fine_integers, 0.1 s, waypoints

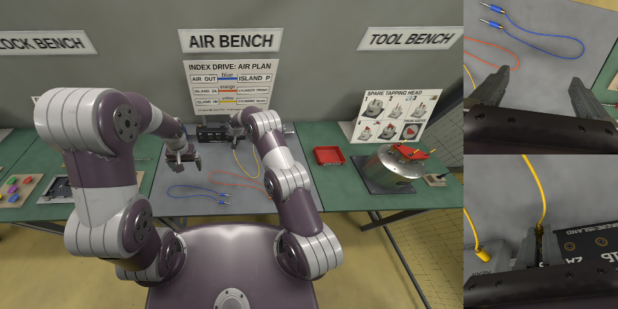R 623 -43 61, 26 0 -97, 0 100 0, 12. L 378 172 200, 0 0 -100, 0 100 0, 94. Base. Camera 16 -2 783, 58 -2 -81, -3 -100 0
62250,-4294,6146,24,28806,-35,1206,37766,17196,19965,-4,-31406,4,9400,0,0,0

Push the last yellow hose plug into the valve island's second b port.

64307,-4368,6226,-34,28772,-9,47,37708,17152,19908,-4,-31415,-1,9400,-23,-1,-4
